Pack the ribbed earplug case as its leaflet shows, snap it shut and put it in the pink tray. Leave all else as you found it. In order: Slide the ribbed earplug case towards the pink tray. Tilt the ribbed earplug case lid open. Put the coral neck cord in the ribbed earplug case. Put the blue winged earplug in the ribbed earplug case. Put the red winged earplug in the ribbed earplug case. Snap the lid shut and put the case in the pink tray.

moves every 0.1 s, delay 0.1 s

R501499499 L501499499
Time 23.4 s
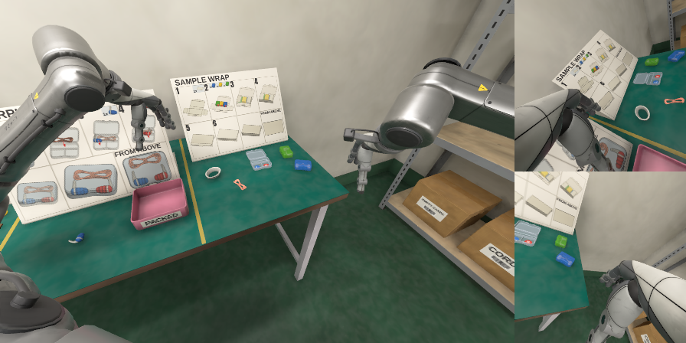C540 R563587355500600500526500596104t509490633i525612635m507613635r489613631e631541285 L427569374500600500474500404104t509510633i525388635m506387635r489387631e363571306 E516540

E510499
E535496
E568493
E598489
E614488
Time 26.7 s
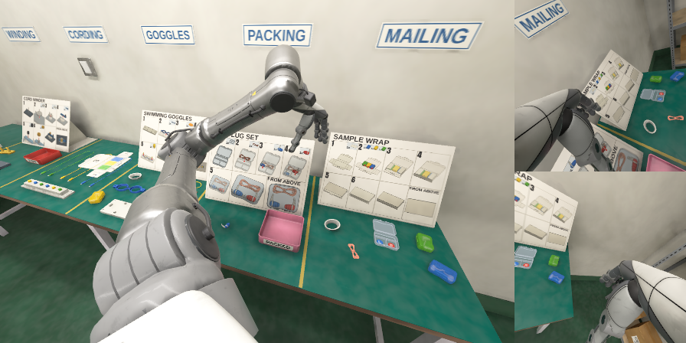C536 R627586283500600500582500557104t509490633i525612635m507613635r489613631e634541186 L535568385500600500418500443104t509510633i525388635m506387635r489387631e443571375 E556535

R500485498e501485500 L500485499e501486499
R500489499e501488501 L500489498e500488499
hold
hold
hold
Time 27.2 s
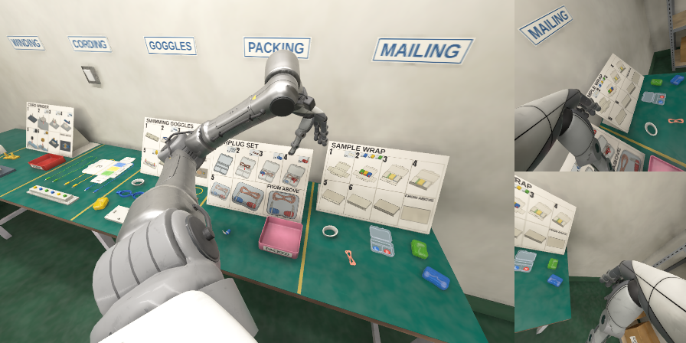C535 R627589283500600500582500557104t509490633i525612635m507613635r489613631e634543186 L535571385500600500418500443104t509510633i525388635m506387635r489387631e442573374 E556535

hold
hold
hold
B499500506
B498499518
L498498499 B498499530
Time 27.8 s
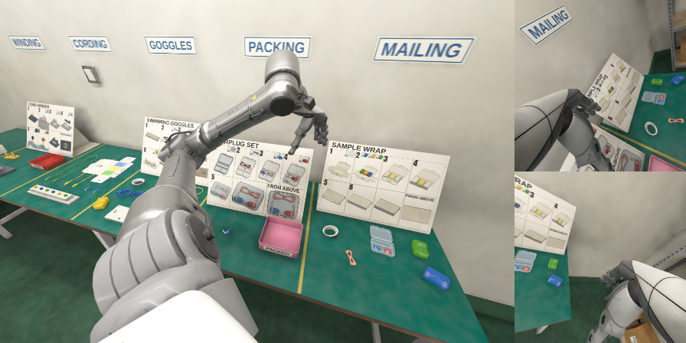C536 R627589283500600500582500557104t509490633i525612635m507613635r489613631e634543186 L535571385500600500418500443104t509510633i525388635m506387635r489387631e441573374 E556535

L498498499 B497498541
B495498552
B494497561
B494497567
B493497572
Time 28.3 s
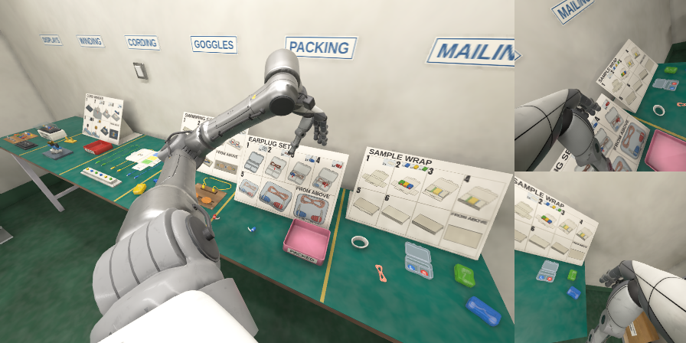C536 R627589283500600500582500557104t509490633i525612635m507613635r489613631e634543189 L535571385500600500418500443104t509510633i525388635m506387635r489387631e438572373 E556535

B493497575
B493496576
B494496574
B494497570
B494497564
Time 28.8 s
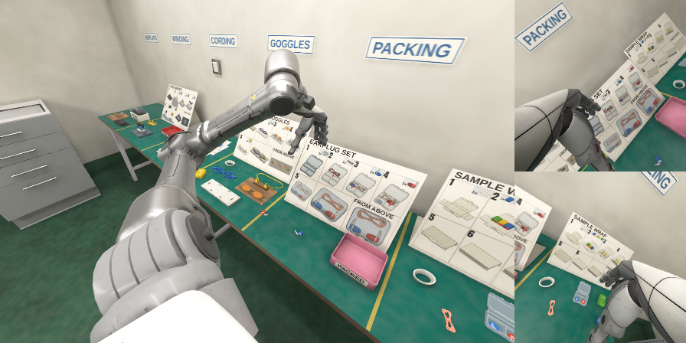C536 R627588283500600500582500557104t509490633i525612635m507613635r489613631e634543186 L535571385500600500418500443104t509510633i525388635m506387635r489387631e442572374 E556535

B495497557
B496498548
B496499537
B497499524
B499499511
